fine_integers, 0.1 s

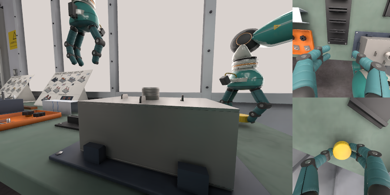R 557 -230 31, 0 -2 -100, 91 41 0, 35, tips 0 -26 145, 12 26 146, -12 27 146. L 456 263 211, 2 3 -100, -13 -99 -4, 55, tips 0 37 145, 12 -36 147, -12 -36 147. Base. Head 11 4. Camera 185 18 116, 98 19 -8, 19 -98 0
55714,-23042,3072,16963,26324,-193,3550,0,-2600,14489,1152,2643,14649,-1152,2676,14619,45642,26302,21086,-30995,1988,-302,5539,0,3668,14533,1151,-3576,14674,-1152,-3586,14654,0,0,0,1933,782

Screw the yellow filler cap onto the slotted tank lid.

55208,-22204,7265,16900,26353,-188,2094,0,369,13204,1152,218,13772,-1152,254,13835,45625,26307,21097,-30995,1988,-307,5627,0,3693,14535,1152,-3603,14676,-1152,-3648,14648,-1,-1,0,1930,782
